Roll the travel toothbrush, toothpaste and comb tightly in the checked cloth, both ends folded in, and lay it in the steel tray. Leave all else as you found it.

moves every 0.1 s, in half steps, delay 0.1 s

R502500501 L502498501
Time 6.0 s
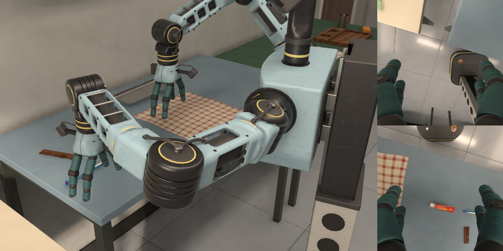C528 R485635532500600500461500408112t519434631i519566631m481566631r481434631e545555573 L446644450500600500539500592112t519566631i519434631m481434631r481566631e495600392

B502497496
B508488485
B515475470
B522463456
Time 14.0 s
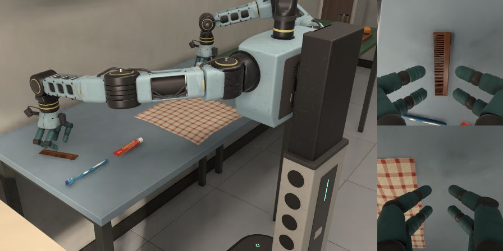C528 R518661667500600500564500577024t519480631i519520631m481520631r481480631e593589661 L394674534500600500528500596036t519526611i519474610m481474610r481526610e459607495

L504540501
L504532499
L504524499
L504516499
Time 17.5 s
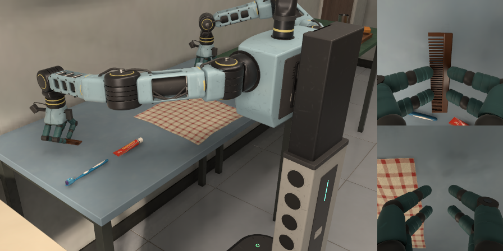C528 R518661667501600499564500577024t519480631i519520631m481520631r481480631e593589661 L399671539499600500523500597016t519516608i519484608m481484608r481516608e460606492

L618500589499462498500
L621502591501462498500
L621504591501462498500
L621504591501462498500
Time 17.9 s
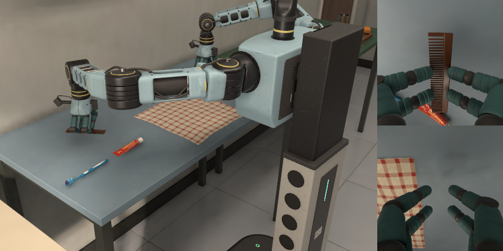C528 R518661667501600499564500577024t519480631i519520631m481520631r481480631e593589661 L416670552499600499504501600016t519516608i519484608m481484608r481516608e460604490

L621504593501462498500
L621504593501462498500e488494553
L621504593501462498500
L621504591500462500500
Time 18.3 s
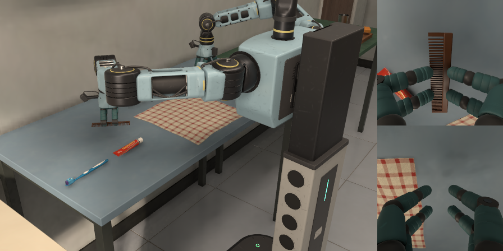C528 R518661667501600500564500577024t519480631i519520631m481520631r481480631e593589661 L435671567499600499483500599016t519516608i519484608m481484608r481516608e459604495

L621504591500462500500
L621504591500462500500t500497498i500503499m500503499r500496497
L621504591501462498500
L621504591501462498500e503496599
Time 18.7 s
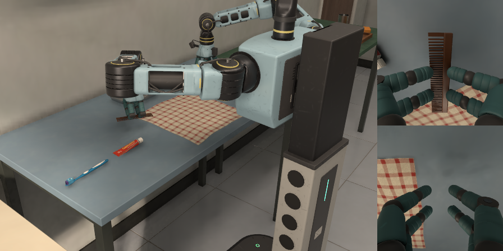C528 R518661667501600500564500577024t519480631i519520631m481520631r481480631e593589661 L454672582499600499463501593016t519516608i519484608m481484608r481516608e457603507

L618504589501462498500
L618502589502464499500
L618502589502464499500
L618502589502464499500
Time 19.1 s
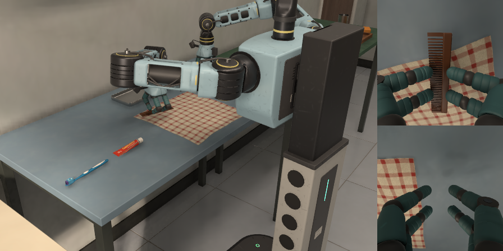C528 R518661667500600499564500577024t519480631i519520631m481520631r481480631e593589661 L472672596500600499444501583016t519515608i519483609m481483609r481515608e458603523

L616504588502464499500
L603504577502468499500t500498499i500505497m500505497
L584502562502472499500
L554500539
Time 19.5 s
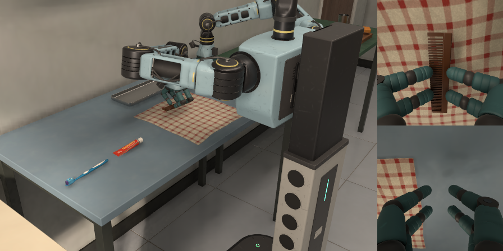C528 R518661667500600499564500577024t519480631i519520631m481520631r481480631e593589661 L490673611500600499429501571016t519515608i519483609m481483609r481515607e464604541

hold
hold
hold
hold
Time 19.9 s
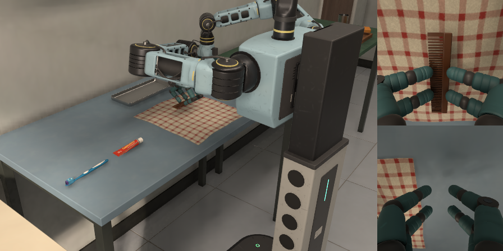C528 R518661667500600499564500577024t519480631i519520631m481520631r481480631e593589661 L497673616500600499424501565016t519515608i519483609m481483609r481516608e467605547

hold
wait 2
L499500496
hold
L499500496
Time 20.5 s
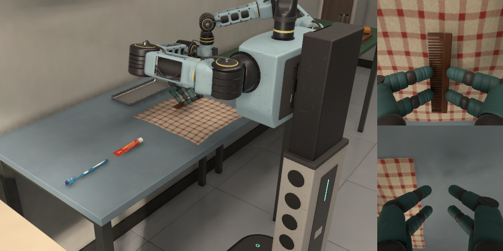C528 R518661667500600499564500577024t519480631i519520631m481520631r481480631e593589661 L497673616500600500424500565016t519515608i519483609m481483609r481516608e467605547

hold
hold
L498516499
L495532497500498500500
L495540497
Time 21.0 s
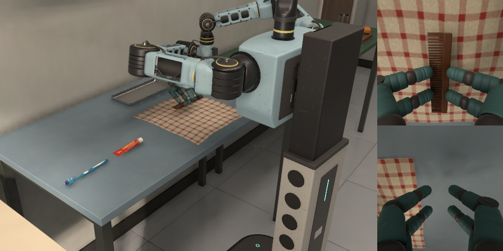C528 R518661667500600499564500577024t519480631i519520631m481520631r481480631e593589661 L497674616500600500424501565016t519515608i519483609m481483609r481516608e467605546

L495536497502498501500
L499530498
L499526498
L501518498
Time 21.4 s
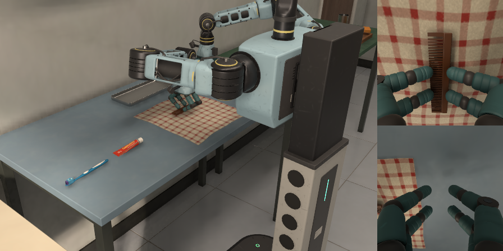C528 R518661667500600499564500577024t519480631i519520631m481520631r481480631e593589661 L496680616500600500423500564016t519515608i519483609m481483609r481516608e467608547

L501508498500500500500
hold
hold
Lt500499499i500504497m500504497r500498499
Lt500499500i500501499m500501499r500499500
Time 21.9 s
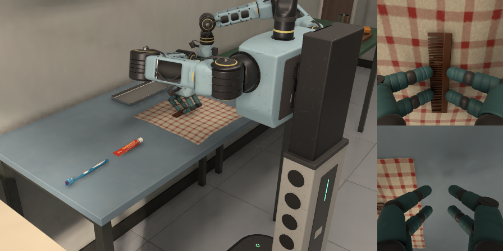C528 R518661667500600499564500577024t519480631i519520631m481520631r481480631e593589661 L496682615500600500423500564016t519515608i519483609m481483609r481516608e467609547

Lt500501500i500499500m500499500r500501500
Lt500503500i500496500m500496500r500503500
Lt500505500i500494500m500494500r500505500
L499500498t500505500r500505500
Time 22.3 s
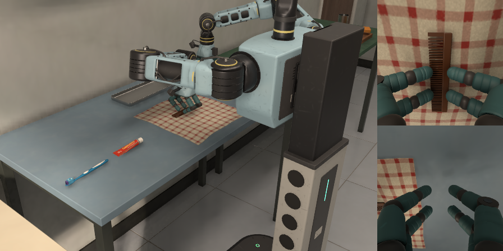C528 R518661667500600499564500577024t519480631i519520631m481520631r481480631e593589661 L496682615500600500423500564018t519517608i519483609m481483609r481517608e467609547

Lt500504501r500504501
hold
hold
hold
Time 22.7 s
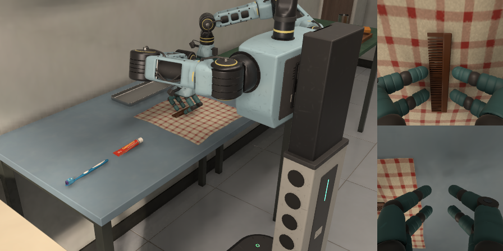C528 R518661667500600499564500577024t519480631i519520631m481520631r481480631e593589661 L496682616500600500423500564029t519522609i519478609m481478609r481522609e467609547

L501494498
L501474498
L499450498
L498428494e496464493
L491420484e491458484
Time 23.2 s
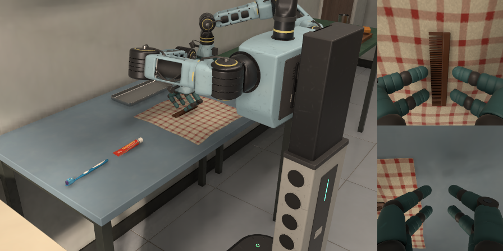C528 R518661667500600499564500577024t519480631i519520631m481520631r481480631e593589661 L496678616500600500423500564029t519522609i519477609m481478609r481522609e467608546

L474434458
L452458426500498500500
L435480400
L425492386
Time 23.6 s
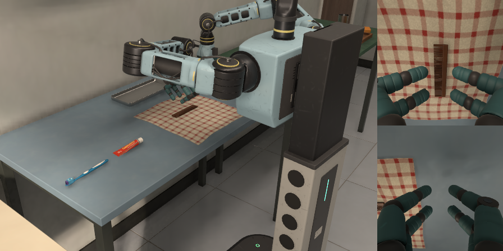C528 R518661667500600499564500577024t519480631i519520631m481520631r481480631e593589661 L491668609500600501423499564029t519522609i519477609m481478609r481522609e463602540

L423498380498498499500
L422500378498496499500
L422502378
L421502379
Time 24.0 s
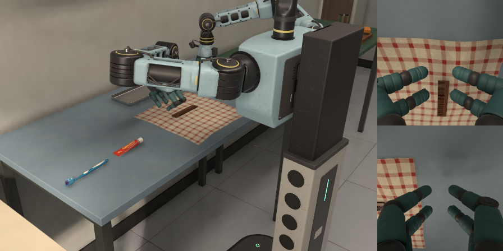C528 R518661667500600499564500577024t519480631i519520631m481520631r481480631e593589661 L479668591500600501422499563029t519522609i519477609m481478609r481522609e458601520

L421502379498498501500
L421500379498496501500e520504372
L422500378e529506380
L423500380
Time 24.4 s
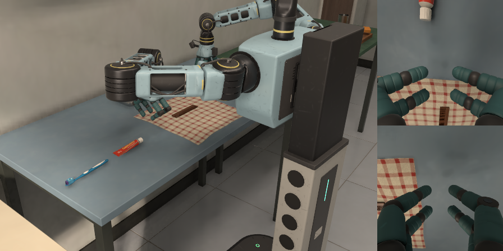C528 R518661667500600499564500577024t519480631i519520631m481520631r481480631e593589661 L466668572500600501421499561029t519522609i519477609m481478609r481522609e458603498

L423502380496498501500
L423502380
L422502378496496501500
L422502378498496501500
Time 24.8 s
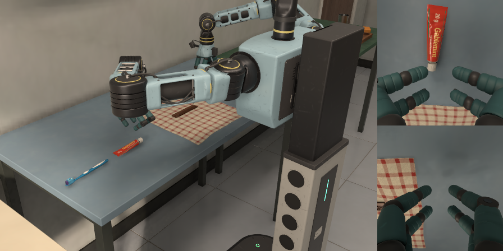C528 R518661667500600499564500577024t519480631i519520631m481520631r481480631e593589661 L453668553500600501420499560029t519522609i519477609m481478609r481522609e465605479

L422502378
L422502378498498501500
L421500379498498501500
L421500379498496501500
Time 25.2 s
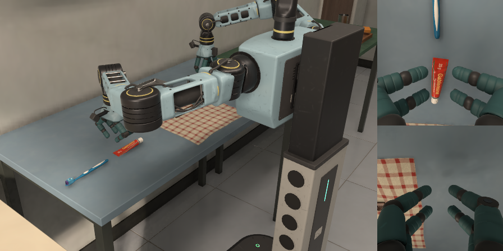C528 R518661667500600499564500577024t519480631i519520631m481520631r481480631e593589661 L441668534500600501419500559029t519522609i519477609m481478609r481522609e474607466

L422500378
L425500382
L436500395499498502500e522508481
L447500415e516510489
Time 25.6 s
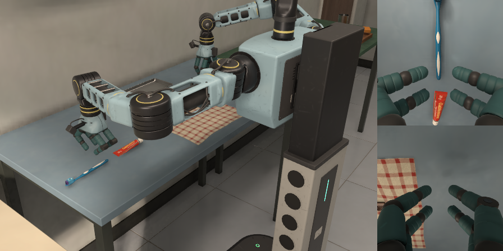C528 R518661667500600499564500577024t519480631i519520631m481520631r481480631e593589661 L428668516501600501418500558029t519522609i519477609m481478609r481522609e480608460

L466500445499498502500
L483498469
hold
hold
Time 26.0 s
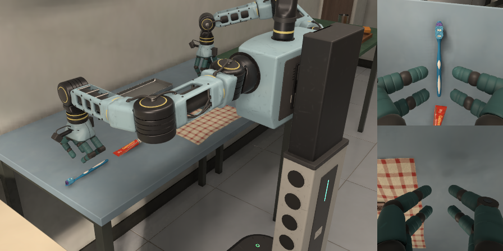C528 R518661667500600500564500577024t519480631i519520631m481520631r481480631e593589661 L423668507500600501418500557029t519522609i519477609m481478609r481522609e482609458

L502498499498500501500
hold
hold
L505520503t500499499i500502499m500502499r500498499
L508540506t500497498i500505498m500504498r500496498
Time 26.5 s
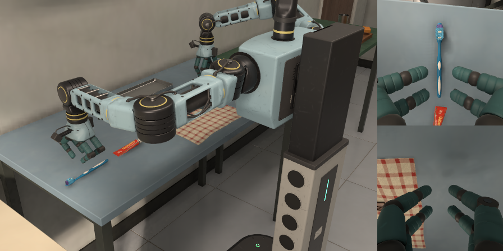C528 R518661667500600500564500577024t519480631i519520631m481520631r481480631e593589661 L423668507500600500418500557029t519522609i519477609m481478609r481522609e482609458

L508554508t500499500i500501500m500501500r500499500
L506556507t500498500i500503499m500503499r500497499
L505552505t500501501i500499501m500499501r500501501
L505546503m500499501
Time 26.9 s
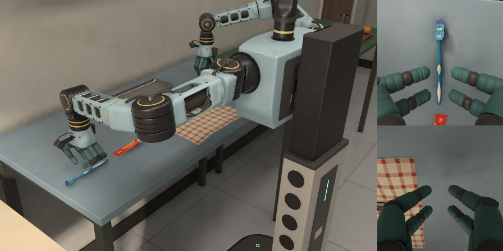C528 R518661667500600500564500577024t519480631i519520631m481520631r481480631e593589661 L423674508500600500418500557024t519521608i519480608m481480608r481520608e481609459

L504538501t500501501
L504528499
L502518499
hold
